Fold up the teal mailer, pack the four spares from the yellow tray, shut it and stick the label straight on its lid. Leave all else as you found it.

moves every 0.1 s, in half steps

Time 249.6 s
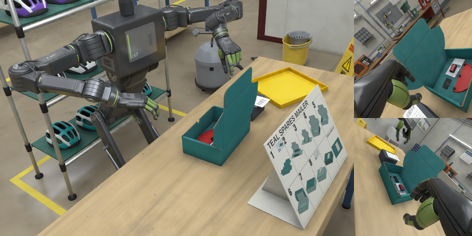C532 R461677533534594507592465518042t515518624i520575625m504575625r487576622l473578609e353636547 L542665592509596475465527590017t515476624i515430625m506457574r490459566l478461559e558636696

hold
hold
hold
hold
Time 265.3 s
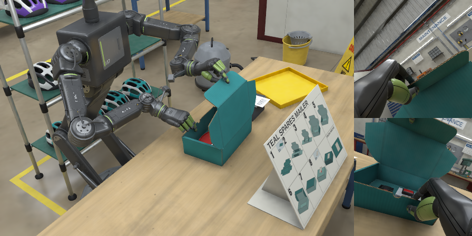C532 R503710555559581497563453438000t516540624i517552625m506545563r490543557l478542551e402682521 L536657556573550452459587527000t516460623i517448625m506455563r490457556l478458551e504651661

hold
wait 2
L496498501
hold
L498498499
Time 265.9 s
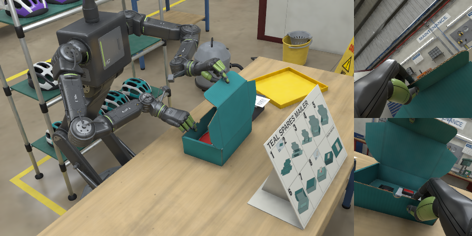C532 R503710555559581497562453438000t516540624i517552625m506545563r490543557l478542550e402682521 L535657556573550452459587527000t516460623i517448625m506455563r490457556l478458551e504651661

hold
hold
R498502499t502519492i503483492 L495498502t501485494i503518492
R497500501t501506498i501495498 L495496502t500496498i501505498
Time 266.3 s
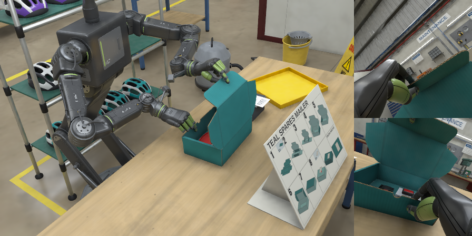C532 R503710555558581497562453438000t516540624i517552625m506545563r490543557l478542550e402682521 L535657556573550452459587527000t516460623i517448625m506455563r490457556l478458551e504651661

Rt500499500i500501500r500500501 L494496504t500501500i499499500
R493492502t500497500i499503500r500500501 L490490509t500504500i499497500
R477460498t500495500i499505500m500500501 L465472528499502502500t500505500i499494499m500500501e508484520
R463424491503500497500t500481500i498520500m500499505r500498503l500499501 L447456549498502506500t500520501i499480499m500499504r500501502l500500503e511476529
